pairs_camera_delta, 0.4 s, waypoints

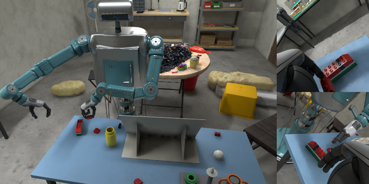R -576 141 1147, 3 86 51, 95 -18 24, 47, tips 15 16 124, 24 78 125, 7 78 125. L -310 156 1220, 3 85 52, 98 -14 17, 14, tips 15 -26 124, 16 -67 125, 6 -44 63. Base. Camera 859, -3 -86 -52

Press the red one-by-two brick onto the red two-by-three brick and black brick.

R: position x=+0 y=+0 z=+0 rotation rx=+0.0 ry=+0.0 rz=-0.1 grip=-1 thumb thumb_x=+0 thumb_y=+0 thumb_z=+0 middle middle_x=+0 middle_y=+0 middle_z=+0 | L: position x=-72 y=+10 z=+8 rotation rx=+0.2 ry=+3.0 rz=+2.5 grip=-14 thumb thumb_x=+2 thumb_y=-16 thumb_z=-5 index index_x=+2 index_y=+17 index_z=-5 middle middle_x=+0 middle_y=+0 middle_z=+0 | base forward=+0 left=+0 turn_left=+0.0
